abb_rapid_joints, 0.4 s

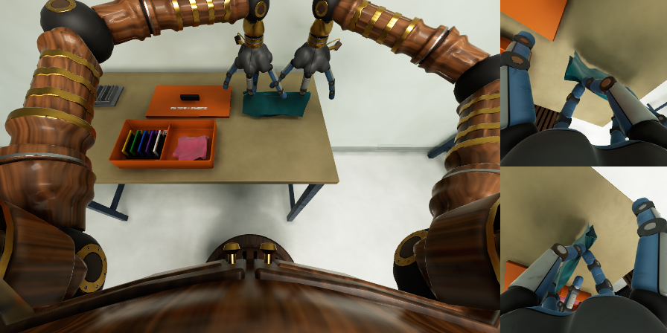R joints 42 88 -86 94 88 -94 -113, 734 -213 1013, 0 0 -100, -97 26 0, 0, tips 0 -8 179, 115 0 177, -1 10 178, -124 0 174. L joints 19 97 -95 84 97 -85 -130, 734 -14 1013, 0 0 -100, 97 -25 0, 0, tips 0 9 179, 116 0 177, 0 -10 178, -124 0 174. Torso joints 304. Base. Head 0 61. Camera 104 -2 1530, 48 0 -88, 0 -100 0
T_ROB_R: MoveAbsJ [42.0,88.2,-85.8,93.9,88.3,-94.1,-113.3], vmax, fine, tool0;
T_ROB_R: g_MoveTo 0.0;
T_ROB_R: Set_thumb [0.0,-8.2,179.0];
T_ROB_R: Set_index [115.4,0.1,177.2];
T_ROB_R: Set_middle [-0.5,10.1,178.3];
T_ROB_R: Set_ring [-123.8,0.1,174.3];
T_ROB_L: MoveAbsJ [18.5,96.5,-95.3,84.0,96.8,-85.1,-129.5], vmax, fine, tool0;
T_ROB_L: g_MoveTo 0.0;
T_ROB_L: Set_thumb [0.0,8.5,178.8];
T_ROB_L: Set_index [115.5,-0.3,177.2];
T_ROB_L: Set_middle [0.0,-9.7,178.3];
T_ROB_L: Set_ring [-124.2,0.3,174.1];
Set_torso [303.7];
Set_base [0.0,0.0,0.0];
Set_head [-0.1,61.1];

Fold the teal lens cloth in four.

T_ROB_R: MoveAbsJ [43.1,86.7,-87.2,96.7,84.6,-91.9,-111.7], vmax, fine, tool0;
T_ROB_R: Set_thumb [0.0,25.8,152.9];
T_ROB_R: Set_index [115.9,0.1,176.6];
T_ROB_R: Set_middle [0.5,-35.0,138.7];
T_ROB_R: Set_ring [-128.8,0.1,170.9];
T_ROB_L: MoveAbsJ [19.6,95.2,-96.3,87.1,93.2,-82.3,-127.3], vmax, fine, tool0;
T_ROB_L: Set_thumb [0.0,-25.0,152.9];
T_ROB_L: Set_index [115.4,-0.3,177.3];
T_ROB_L: Set_middle [0.1,34.9,138.6];
T_ROB_L: Set_ring [-129.6,0.3,171.0];
Set_base [-0.1,-0.1,0.0];
